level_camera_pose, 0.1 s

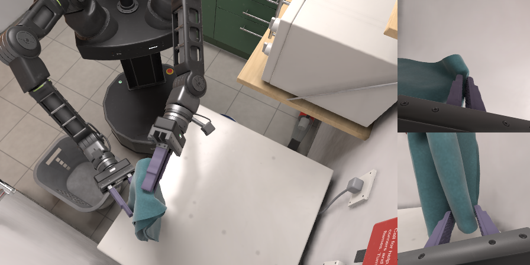R -165 858 185, 64 -3 -77, -75 -22 -62, 44. L -99 634 181, -32 9 -94, -17 -98 -4, 9. Camera 1810, 1 90 44, 100 -1 0
R459714296564497423425478438044 L475658295468509406483402496009

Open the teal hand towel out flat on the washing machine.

R459715296564497423425478438004 L475658295468509406483401496005
